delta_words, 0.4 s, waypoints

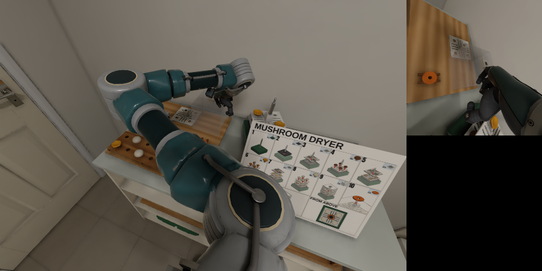R 89 409 554, 19 98 2, -44 7 89, 30, tips 16 16 107, 16 78 108, 6 43 74, -10 40 66, -21 39 60. Base. Head -68 45. Camera 612, 0 71 70, 100 0 0

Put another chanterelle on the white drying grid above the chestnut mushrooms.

R left 124 down 9 near 78 tipnear 3 ccw 26 tipleft 3t500500500i500500500m500500500r500500499l500500500
